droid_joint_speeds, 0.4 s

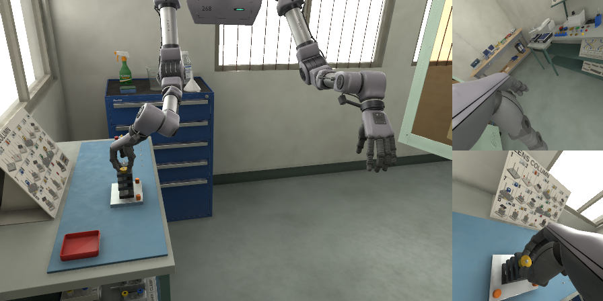R joints 15 -5 60 -39 -91 116, 439 -330 137, 0 0 -100, -33 -94 0, 18, tips 13 29 124, 22 63 125, 5 62 125, -12 43 56, -28 40 51. L joints 21 21 78 22 -63 -5, 593 425 269, 0 0 -100, -100 0 0, 96, tips 15 12 123, 26 -105 124, 5 -106 125, -16 -106 122, -40 -102 103. Torso joints 777. Base. Camera 1528 0 703, -91 2 -41, 0 100 3

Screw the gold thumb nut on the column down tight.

[0.07, 0.01, -0.09, 0.08, -0.10, 0.22, 0.97, 0.002, 0.001, -0.002, 0.000, 0.000, 0.000, 0.000, 0.000, 0.000, 0.000, 0.000, 0.000, 0.000, 0.000, 0.000, 0.00, 0.00, 0.00, 0.00, 0.00, 0.00, 0.00, 0.000, 0.000, 0.000, 0.000, 0.000, 0.000, 0.000, 0.000, 0.000, 0.000, 0.000, 0.000, 0.000, 0.000, 0.000, 0.000, 0.000, 0.000, 0.000]
